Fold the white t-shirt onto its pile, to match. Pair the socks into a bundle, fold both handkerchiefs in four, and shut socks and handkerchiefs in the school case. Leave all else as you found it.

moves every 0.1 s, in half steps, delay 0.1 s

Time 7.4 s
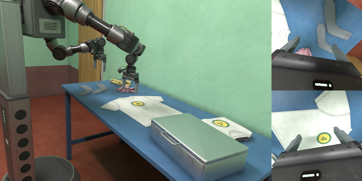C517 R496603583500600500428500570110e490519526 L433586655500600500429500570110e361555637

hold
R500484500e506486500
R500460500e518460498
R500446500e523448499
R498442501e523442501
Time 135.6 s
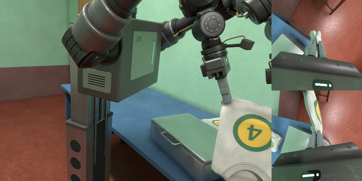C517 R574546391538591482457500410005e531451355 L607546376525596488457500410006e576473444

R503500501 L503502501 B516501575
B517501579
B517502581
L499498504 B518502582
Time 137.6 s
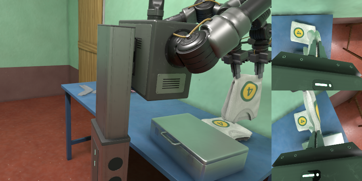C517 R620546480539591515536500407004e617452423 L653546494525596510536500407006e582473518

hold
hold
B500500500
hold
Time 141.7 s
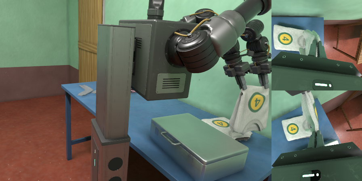C517 R632560481551586497531479407004e615459443 L666560494537593491533478408006e587485532

R514522498496502495500 L514522498496500495500
R511522501 L511522501
R507522502 L508522504
R503522503 L505522503
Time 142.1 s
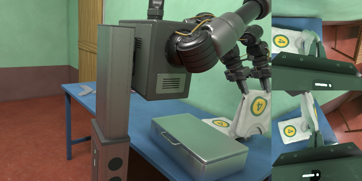C517 R635565481553584495529476408004e617463447 L669565494539591489532475409006e588490533

R499522504 L501522502
R496522508 L496524508
R495522510 L494522513
R494522513502498499500 L494520515502500499500
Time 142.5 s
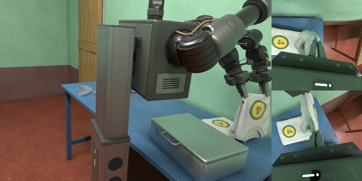C517 R636570482553584495529476407004e618467449 L669570495539591489532475409006e589493533

R492520515503498501500 L492520515
R492516515 L492518515503500501500
R491514518503500501500 L491514518503500501500
R490512522504498499500e490508520 L490512522504500501500
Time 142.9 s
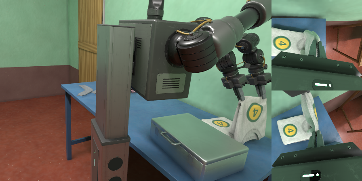C517 R634574485553585496530477407004e619471453 L668574498539592490532476408006e589495537

R488512527504498499500 L490512528
R487510530 L489510529504498501500
R487510530504500501500 L487510532
R489514529504498501500e501522516 L487512530504500501500
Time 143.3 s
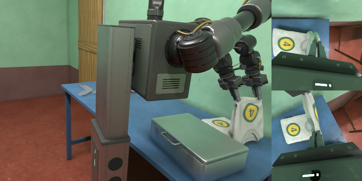C517 R632577490553585498531479407004e616473457 L666577503539592493532479408006e589495541

R487516532504498501500e500526519 L489516531504500501500
R488518533 L487520532504498499500
R486522534504498499500 L486522534504498499500
R484526535504498499500 L487526536
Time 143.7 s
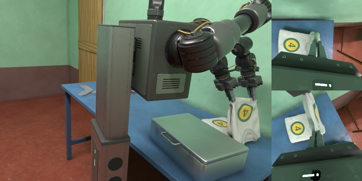C517 R629581498553585501531482407004e615479463 L663581511539592496533482407006e588496548

R485530537504498501500 L485530537503500501500
R485532537504498501500 L485534537504500501500
R485536539 L485536539504500501500
R484540541504500501500 L484540541504498501500e494514525
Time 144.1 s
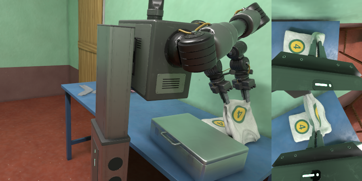C517 R626588506553585504532485407004e613487469 L660588519539592498533484407006e587500554

R483538539504500501500e490544527 L483538539e495514523
R489522523e495532516 L489522525
R496506508 L496508508
hold
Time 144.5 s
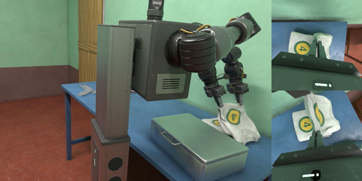C517 R623594512552585506532486406004e612493473 L657594526538592500534486407006e586501557

hold
R499500498 L500498500
hold
R499500503 L499498504
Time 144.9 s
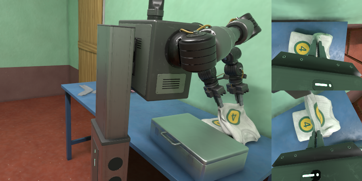C517 R624594512552585506532487406004e612493473 L657594525538592500534486407006e586502557

R499500503 L499498504
hold
R498500501
hold
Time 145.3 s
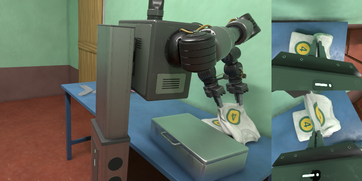C517 R623594513552585506532487406004e612493473 L657594526538592500534486407006e586501558

hold
R498500501 L499500503502500499500
R494508508502498499500 L494508508
R489518516504498499500 L489518516504500499500
R486524521504498499500 L486524521504500501500
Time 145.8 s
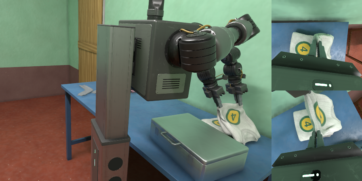C517 R622596514553585508533488406004e611495475 L656596528539592502534487407006e585502559

R486524521504498499500e497534511 L488526521504498501500
R487522519504498499500e506544504 L487526519504498499500
R489522516504498499500 L487524517504500499500
R489522518504498499500 L489522518504500499500
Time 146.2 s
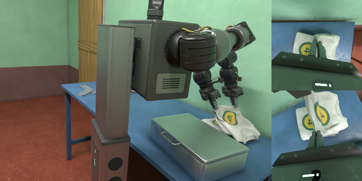C517 R620601518553584510534490406004e611501476 L653601532539592504535490407006e585504561

R487522519504498499500 L490522520504500499500
R487522519 L489522518504500499500
R489522516502500499500e491530511 L489522516
R490522516e497538505 L490522516
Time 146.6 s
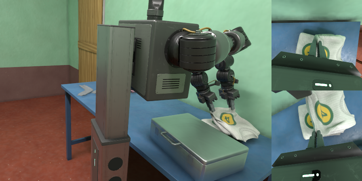C517 R617606523554583512534491407004e608508479 L651606536539592506534492406006e584508564

R493520517e501546502 L492522515e495520516
R493522517501500497500e502550499 L495522516501498497500e493528517
R492522515e498548501 L493524517e493528517
R493522517e496544501 L495522516e492522515
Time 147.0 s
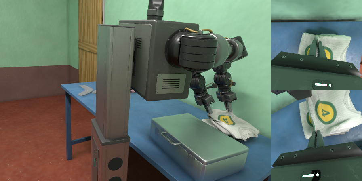C517 R616610526554583512534492406004e608516479 L649610539540591507535492407006e583511567

R495522516e497542499 L494522515
R494520515e499542496 L496520514
R496518514501498497500e495542497 L496520514501500497500
R496518514e493540498 L494520515
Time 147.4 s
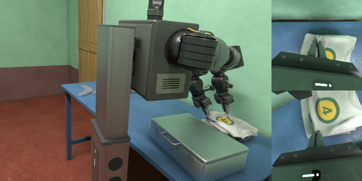C517 R615615529555583512534492406004e607525479 L649615542540591507535492407006e582515569

R494518515e493538498 L495518516
R495516516e494538496 L497514516
R497516516e492536496 L496514514
R498514513e492534496 L498514513
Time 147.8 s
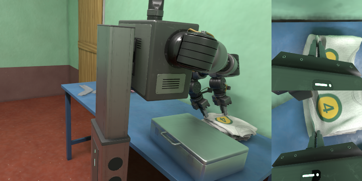C517 R614619532555582513535491407004e606533479 L648618545541591507535492407006e580518571

R496514514e491534497 L499516515
R498512513e494532494 L499514515
R498512513e491528497 L499512515
R499508509e498518494 L499508511
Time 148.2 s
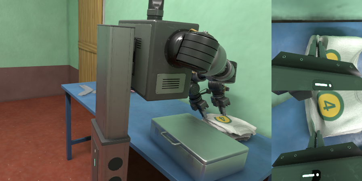C517 R614621535555582513535491407004e603540479 L647621548541591507535492407007e580520573

hold
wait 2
R501504502
hold
hold
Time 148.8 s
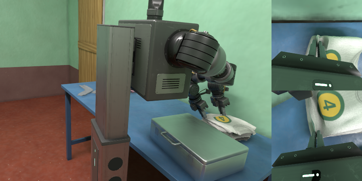C517 R614621535556582513535491407004e603543478 L647621548542591507535491407007e579520573

hold
hold
L499506504
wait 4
R500502506503500503500 L499504509503500503500
R499500509506500504500 L497502511506498504500e503506495
R497498509506498504500 L497500511508498504500e501508497
R497498509508498504500 L497500511508498504500e498510501
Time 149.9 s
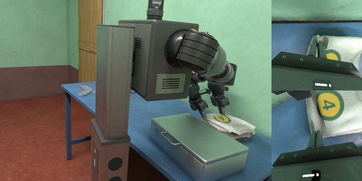C517 R613621536555582514535493406004e603543478 L647621549540591509535493407007e579520573

R499498509508498504500 L497500511e501504497
R499496509505498503500 L499500509505498503500e503498495
R498498507505498503500 L498500507507498502500
R497498505505498503515 L498500507508498504505
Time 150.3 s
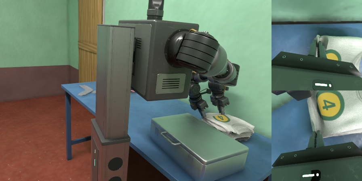C517 R613621538553583518536498407004e605542476 L646621551539591512536497407007e579521573

R499500503505498503504 L497500505
R499498503505498503518 L499500504505500503515
R499498503 L499500503504500501500
R499500503504500501508 L500498500504498501508
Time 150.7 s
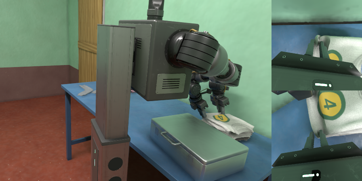C517 R613620539551583522537502407022e607542475 L646621553537592517537502407022e580521571

R499500503505498503500 L500498500505498503500
R499500503505498503500 L498498501505500503500
R500500506505498503500 L497500505505500503500
R497500509507498502500 L497500509507498502500
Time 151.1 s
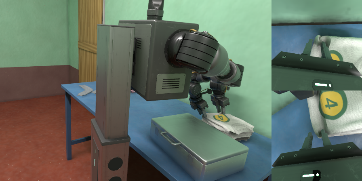C517 R612620540550583525538505408030e609542473 L646620553535591520537505407030e581520569

R494500515508498504500 L494500515509498503500
R493500517509496503500 L493500517509498503500
R492500520509496503500 L492500520509498503500
R490500520509496503500 L492500521510498505500
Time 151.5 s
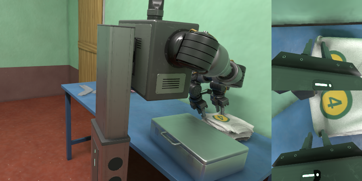C517 R611620543547582531540512409030e610543472 L644620556533591526539512409030e582520567

R490500522510496505500 L491500524510496505500
R492500521509498503500 L490502522509496503500
R494500519509498503500 L492502520509498503500e498514501
R493500517509498503500 L492500515509500503500e497516503
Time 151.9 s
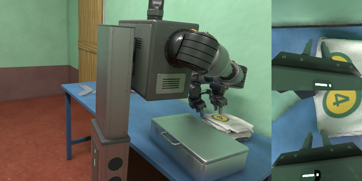C517 R609620547544581538541519411030e611543471 L643621561530590533540520411030e583521566

R496500512507498502500 L494500513e500508500
R496500508 L499500509503498501500
R497494503 L499494503
R498486501500500500504 L497486499502500499505
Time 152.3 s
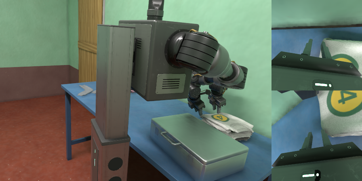C517 R608620550543580541542523412030e611544471 L642621563528589536540524412030e583522567

R497476499 L497474499
R497468497 L497466497500500500503
R495460497 L495460497
R495456497 L494456496
